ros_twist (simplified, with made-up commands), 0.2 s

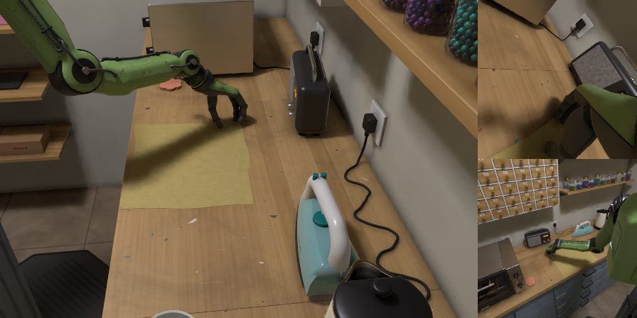R 510 -417 16, -5 -26 -96, 96 -27 2, 40, tips 15 21 124, 21 76 125, 4 76 125, -12 72 122. Camera -327 -1134 692, 63 51 -59, 63 -78 0

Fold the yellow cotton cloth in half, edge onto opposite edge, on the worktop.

twist: {linear: {x: -0.010, y: 0.001, z: 0.005}, angular: {x: 0.00, y: 0.00, z: 0.00}}
gripper: {position: 0.017}
thumb: {thumb_x: 0.005, thumb_y: 0.047, thumb_z: -0.011}
index: {index_x: -0.001, index_y: -0.026, index_z: -0.004}
middle: {middle_x: 0.000, middle_y: -0.022, middle_z: -0.005}
ring: {ring_x: 0.000, ring_y: 0.000, ring_z: 0.000}
